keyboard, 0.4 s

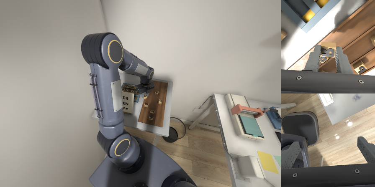R 530 249 -60, 0 100 0, 81 0 -59, 110. L 32 604 453, 0 100 0, 87 0 49, 27. Base. Head 36 52. Camera 1483, 0 79 62, 100 0 0

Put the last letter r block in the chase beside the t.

L> a29 w11 q16 x5
